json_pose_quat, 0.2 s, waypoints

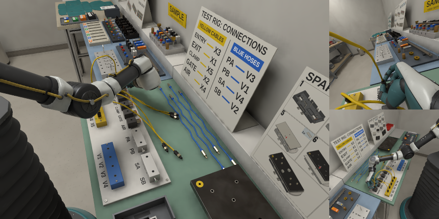R 568 -169 904, -23 76 -61, 95 31 2, 2, tips 19 34 107, 19 58 108, 7 45 63, -11 43 55, -22 42 50. Base. Camera -165 -668 1480, 72 27 -64, 35 -94 0
{"arm": {"position": [0.568, -0.169, 0.904], "rotation": [0.350, -0.525, -0.728, -0.268], "gripper": 0.002, "thumb": [0.019, 0.034, 0.107], "index": [0.019, 0.058, 0.108], "middle": [0.007, 0.045, 0.063], "ring": [-0.011, 0.043, 0.055], "little": [-0.022, 0.042, 0.050]}, "base": [0.000, 0.000, 0.000]}

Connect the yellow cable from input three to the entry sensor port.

{"arm": {"position": [0.563, -0.171, 0.893], "rotation": [0.340, -0.519, -0.733, -0.277], "gripper": 0.000, "thumb": [0.020, 0.058, 0.091], "index": [0.023, 0.036, 0.092], "middle": [0.007, 0.044, 0.063], "ring": [-0.010, 0.043, 0.055]}, "base": [0.000, -0.001, 0.001]}
